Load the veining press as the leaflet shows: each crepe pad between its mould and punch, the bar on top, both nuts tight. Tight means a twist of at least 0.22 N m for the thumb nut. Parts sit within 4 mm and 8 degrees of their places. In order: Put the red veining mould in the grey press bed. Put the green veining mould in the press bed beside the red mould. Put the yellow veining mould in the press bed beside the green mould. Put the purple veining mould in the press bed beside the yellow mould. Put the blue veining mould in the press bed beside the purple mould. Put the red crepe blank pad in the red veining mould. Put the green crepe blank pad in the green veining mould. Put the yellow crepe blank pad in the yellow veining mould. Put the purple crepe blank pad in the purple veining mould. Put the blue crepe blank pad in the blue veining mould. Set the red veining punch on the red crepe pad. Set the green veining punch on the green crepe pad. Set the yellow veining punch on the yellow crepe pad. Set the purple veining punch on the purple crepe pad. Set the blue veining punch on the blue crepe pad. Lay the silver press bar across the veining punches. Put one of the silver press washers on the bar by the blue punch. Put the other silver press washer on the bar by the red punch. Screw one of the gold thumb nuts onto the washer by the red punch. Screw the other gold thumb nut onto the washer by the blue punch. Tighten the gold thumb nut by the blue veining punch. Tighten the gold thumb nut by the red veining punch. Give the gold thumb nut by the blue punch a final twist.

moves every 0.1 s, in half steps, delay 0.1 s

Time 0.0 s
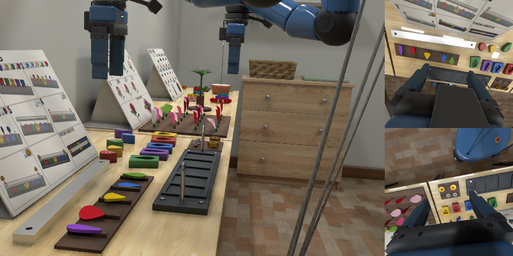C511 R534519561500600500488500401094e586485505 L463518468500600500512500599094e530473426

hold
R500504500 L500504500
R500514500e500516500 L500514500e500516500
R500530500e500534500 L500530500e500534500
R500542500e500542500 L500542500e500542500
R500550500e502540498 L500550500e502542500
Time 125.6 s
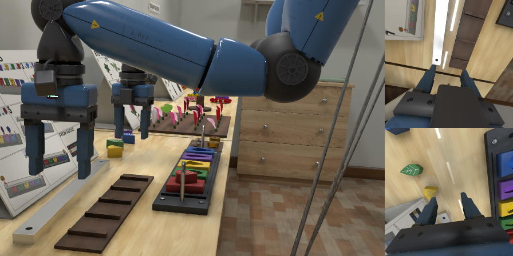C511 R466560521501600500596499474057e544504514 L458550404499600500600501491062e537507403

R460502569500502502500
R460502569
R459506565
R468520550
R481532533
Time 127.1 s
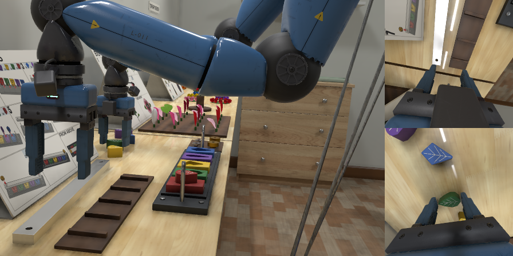C511 R453571542500600500596500472057e529495523 L458550404500600500600500491062e537506403

R500500500
R500500500500502500496
hold
R500498500500500500496
hold
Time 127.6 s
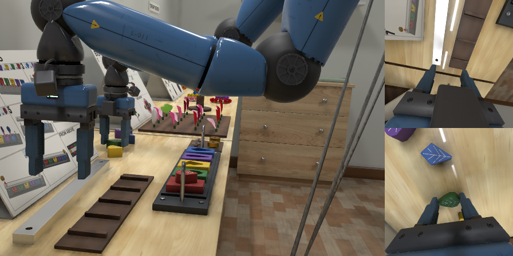C511 R453571542500600500596500471050e529495523 L458550404500600500600500491062e537507403

hold
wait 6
R500492500
R502482500
R502468500
R502458500
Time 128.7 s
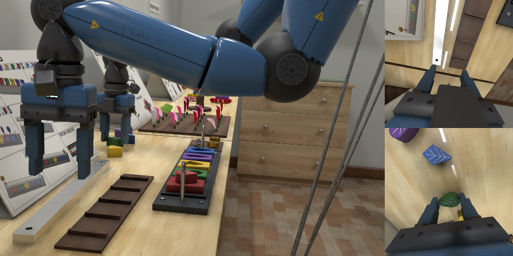C511 R453567542500600500596500471050e530495523 L458550404500600500600500491062e537507403

R508448490500498500500
R517448476
R528464459500496498500
R535484447500494498500
R540496442500494500500
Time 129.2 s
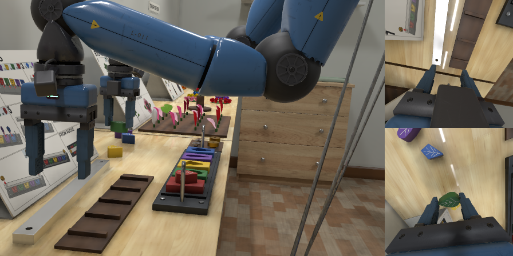C511 R459557534500600500597500475050e538501518 L458550404500600500600500491062e537506403

R540498442500496500500
R540500444500496500500
R543502445500494498500
R543502445500494498500
R543502445500496500500
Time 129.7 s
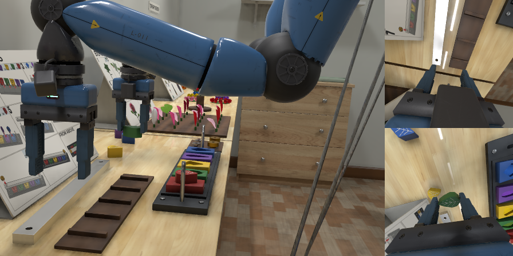C511 R471557518500600501598500479050e550507512 L458550404500600500600500491062e537506403

R542502443498496500500
R542502441498494500500
R544502441500494498500
R544500443500494498500
R543498445
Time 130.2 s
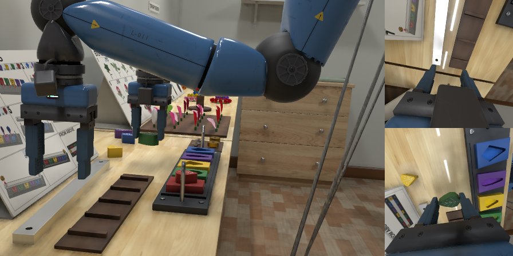C511 R483557502500600500599500484050e561510508 L458550404500600500600500491062e537506403

R541500447498496500500
R541500447500494500500
R541500446500494500500
R542498441
R541496439498496498500
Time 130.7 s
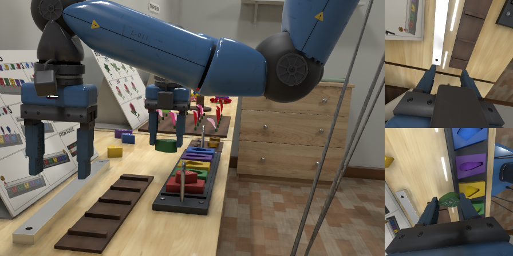C511 R495557485500600500599500489050e570512507 L458550404500600500600500491062e537506403

R543496439
R541498439
R537502446500500500500
R531508458
R518514473
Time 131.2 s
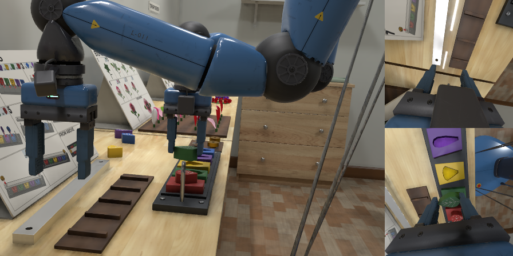C511 R505557471500600501599500490050e575512507 L458550404500600500600500491062e537506403

R509520488
R503518495
R500512498
R500508500
R500504502
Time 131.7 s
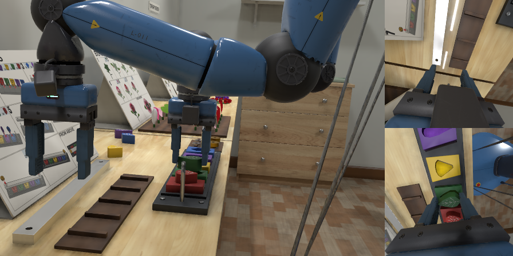C511 R506562469500600500599500490050e576512507 L458550404500600500600500491062e537506403

R500502502
hold
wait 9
R502500500
hold
R502502500
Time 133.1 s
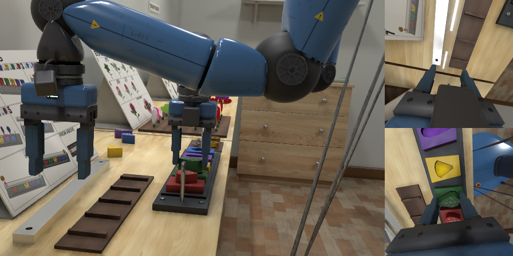C511 R506562469500600500599500490050e576512507 L458550404500600500600500491062e537507403

R500504500
R500504500
R500504500
R502504500
R502504502
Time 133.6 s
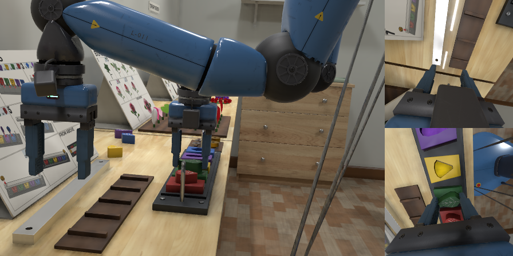C511 R506563469500600500599500490050e576512507 L458550404500600500600500491062e537506403

hold
R500500500
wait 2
R500500500
R502502500
hold
R500502500
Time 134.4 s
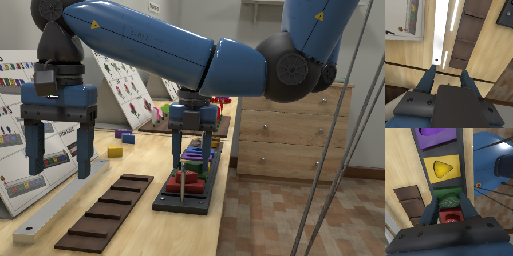C511 R506564469500600500599500490050e577512507 L458550404500600500600500491062e537507403

R498502500
R498502500
hold
hold
R500500500500500500515
R500500500500500500508
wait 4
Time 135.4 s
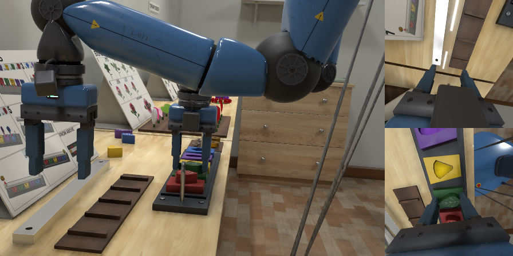C511 R506564469500600500599500490050e576512507 L458550404500600500600500491062e537507403

hold
hold
hold
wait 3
R502492500
R500482502
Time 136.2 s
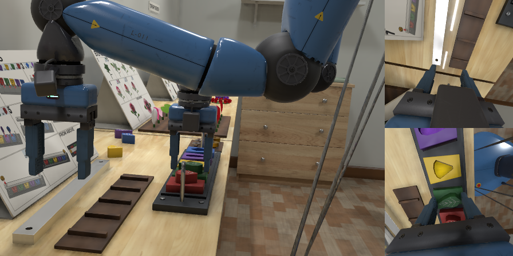C511 R506564469500600500599500490058e576512507 L458550404500600500600500491062e537507403

R492476510
R482474519
R469482534
R456492549500500500497
R449498555
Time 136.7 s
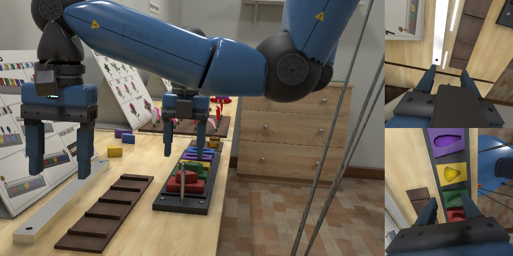C511 R499559477500600500599500490058e573512506 L458550404499600500600500491062e537507403

R449500557500498500496
R449500555
R451504554502500502497
R451502554
R450500552
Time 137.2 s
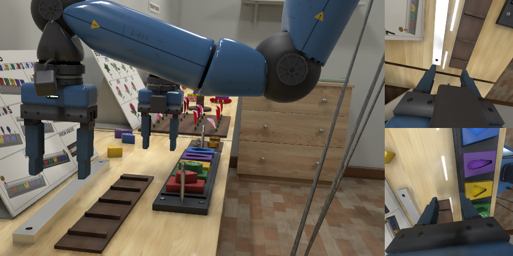C511 R485559492500600500600500491051e563511507 L458550404499600500600500491062e537507403

R449500555500498500500
R449500557500498500496
R451502554
R451502554
R449502557
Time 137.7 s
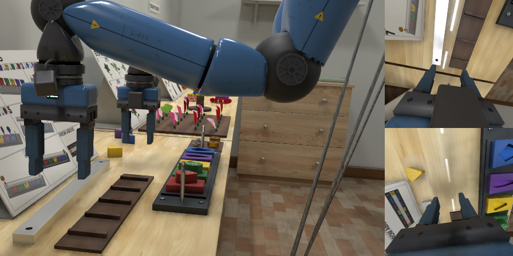C511 R471560508500600500600499491047e551507509 L458550404499600500600500491062e537507403

R449500557
R449500555
R448506553
R462522541
R479536525
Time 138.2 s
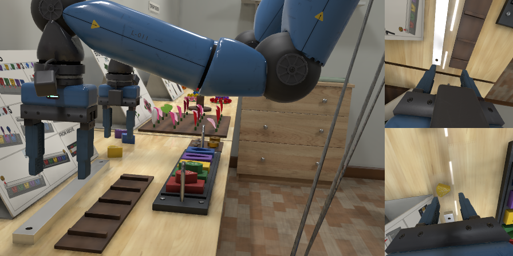C511 R458563522501600500600499491047e537501514 L458550404500600500600500491062e537507403

R491536512
R497526505
R500516502
R502510500
R502510500
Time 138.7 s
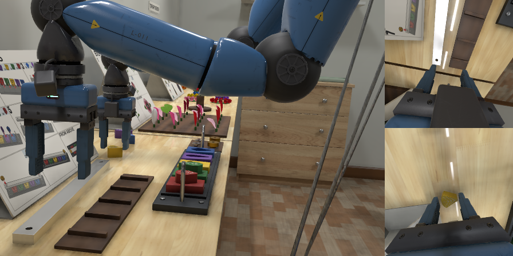C511 R457570524500600500600500491047e535500515 L458550404500600500600500491062e537506403

R500510500
hold
hold
R502500500500498500496
R502500500
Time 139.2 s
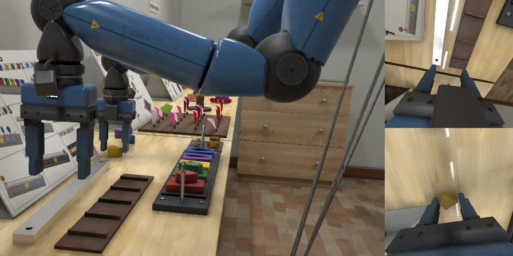C511 R457571524500600500600500492047e535500515 L458550404500600500600500491062e537506403

hold
R500498500500500500496
hold
R500500500500500500496
hold
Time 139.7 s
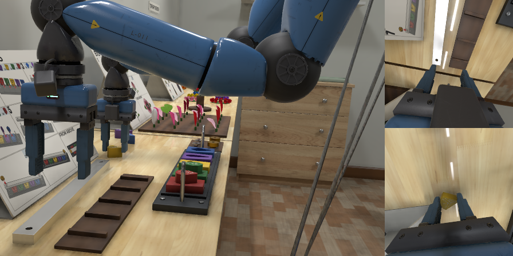C511 R457571524500600500600500492038e535500515 L458550404500600500600500491062e537506403

R500500500500502500496
hold
R500500500500500500500
hold
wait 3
R502492500
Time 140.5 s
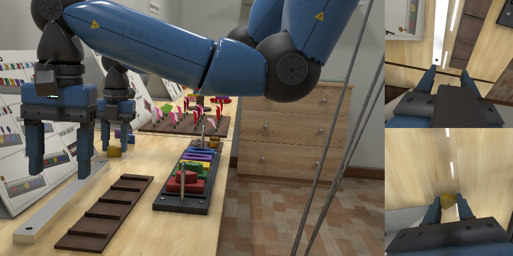C511 R457571524500600500600500492038e535500515 L458550404500600500600500491062e537507403

R502484498
R502472498
R506460499
R511450495
R520448487
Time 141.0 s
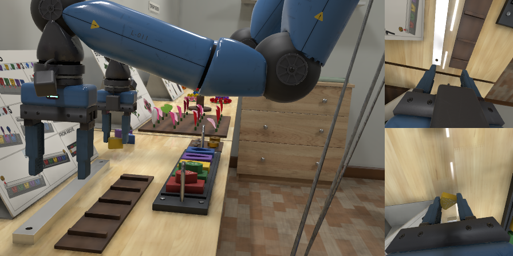C511 R458562524500600500600500492038e538501515 L458550404500600500600500491062e537506403

R535466475
R550486466
R557498460500502500500
R558500458
R556500458
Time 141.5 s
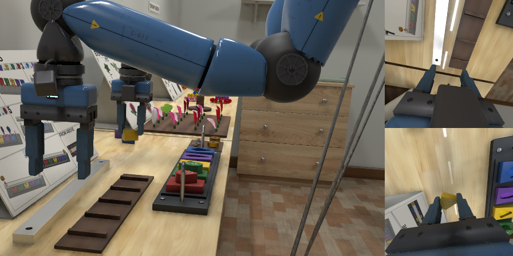C511 R473557513499600500600501491038e551507511 L458550404500600500600500491062e537506403

R554500459
R554500459500502498500
R557498460
R557498462
R557500464
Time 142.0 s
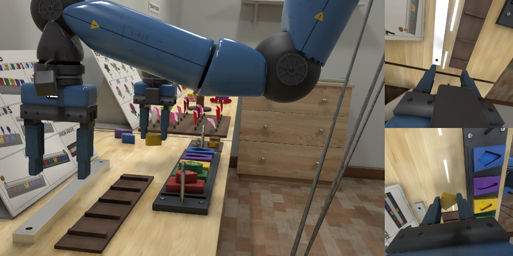C511 R487557503500600500599500490038e566511509 L458550404500600500600500491062e537506403

R557500462
R554500459
R550500458
R548500460
R547504465498502500500
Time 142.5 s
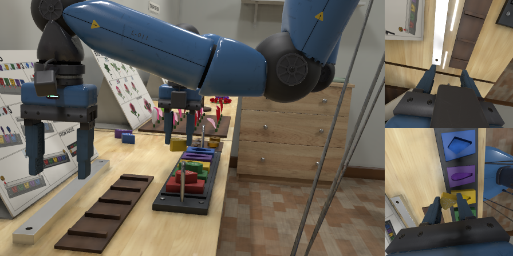C511 R501557492500600501599500490038e578512509 L458550404500600500600500491062e537506403

R543508472
R529514483
R515520493
R505516497500500498500
R502510500
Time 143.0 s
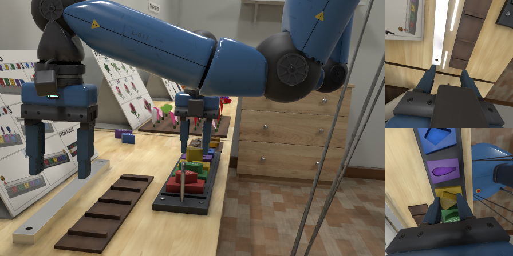C511 R508561487500600500599500489038e584512511 L458550404500600500600500491062e537507403

R500506500
R502504500
hold
hold
hold
hold
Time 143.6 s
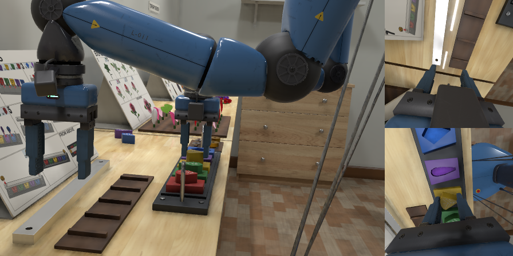C511 R508562487500600500599500489038e584512511 L458550404500600500600500491062e537507403

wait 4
R500500498
R497500497
hold
R500500498
R502502500
R500502500
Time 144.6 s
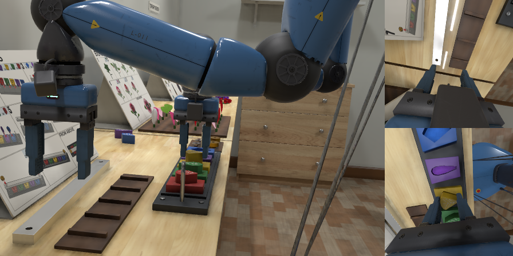C511 R508562487500600500599500489038e584512510 L458550404500600500600500491062e537506403

R500502500
R502502502
R502502502
R500502500
hold
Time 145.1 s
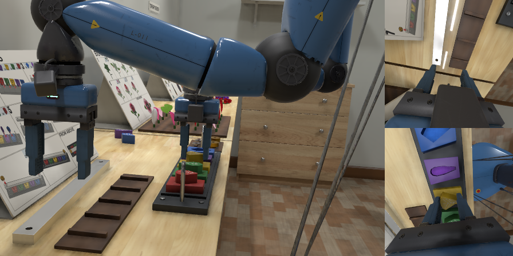C511 R508563487500600500599500489038e584512511 L458550404500600500600500491062e537506403

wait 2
R500500500
R500502500
hold
R500502500
R500502500
